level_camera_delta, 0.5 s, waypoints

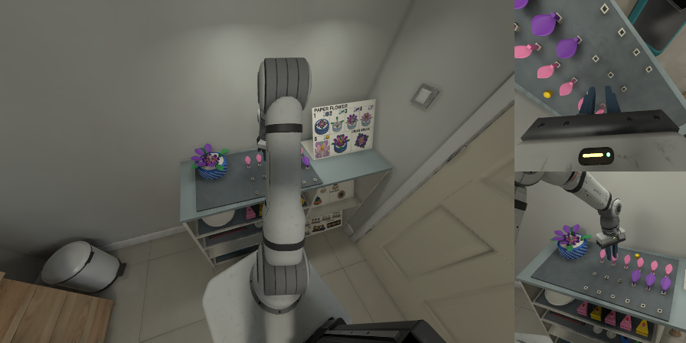R 48 587 641, 4 100 -2, -40 0 -92, 18. Camera 724, 0 73 68, 100 0 0

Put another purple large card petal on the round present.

R597543497500588499500
